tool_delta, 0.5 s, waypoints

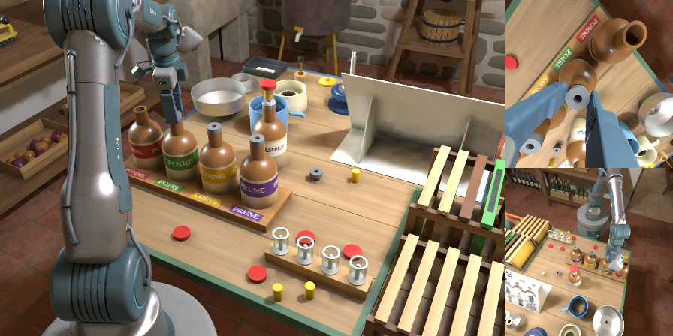R -227 613 1051, 0 99 11, 5 -11 99, 35. Base. Camera 829, -3 61 79, 100 4 0

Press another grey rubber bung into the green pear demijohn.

R500500504500500500489 B500500500
